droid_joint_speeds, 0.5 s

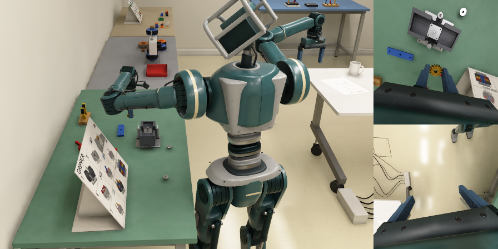R joints 103 2 77 82 79 104 94, 390 -546 396, 0 0 -100, 0 100 0, 110. L joints 65 51 -65 82 -106 93 -70, 517 342 180, 0 0 -100, -99 13 0, 30. Torso joints 501. Base. Camera -1226 674 1046, 83 -30 -46, -33 -94 1

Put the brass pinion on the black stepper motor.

[0.00, 0.00, 0.00, 0.00, 0.00, 0.00, 0.00, 0.00, -0.09, -0.39, -0.15, -0.14, -0.17, -0.18, -0.02, 0.87, 0.000, 0.000, 0.000, 0.000]
